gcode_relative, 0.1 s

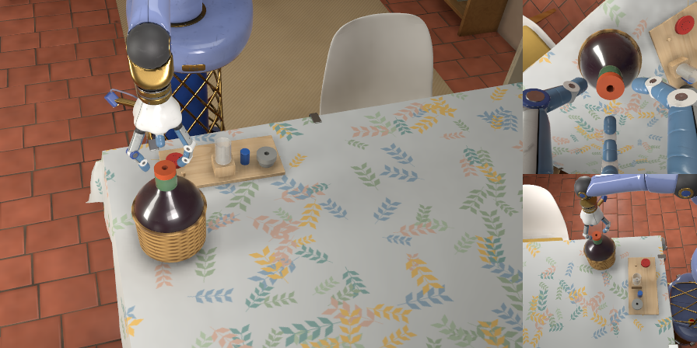R 653 -33 264, 0 0 -100, -58 82 0, 62, tips 0 -39 147, 34 19 147, -33 20 147. Camera 1500 37 1084, -69 10 -72, 11 99 3

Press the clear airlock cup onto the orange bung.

G91 G1 X-3.6 Y2.0 Z5.3 A0.0 B0.0 C0.0 S62.1
